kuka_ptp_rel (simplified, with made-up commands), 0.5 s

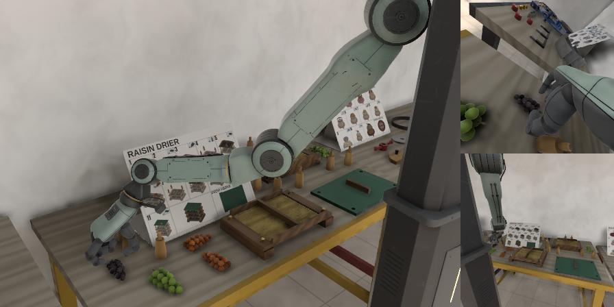R joints -50 30 53 27 -57 -54, 427 549 37, 4 -2 -100, -6 100 -2, 30, tips 21 22 129, 22 91 131, 8 52 90, -14 48 79. Torso joints 735. Base. Camera -543 754 782, 79 -46 -41, -50 -87 1

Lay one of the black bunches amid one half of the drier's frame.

PTP_REL {A1 0.08, A2 1.97, A3 -8.58, A4 2.39, A5 5.79, A6 -4.02}
GRIP(30.9)
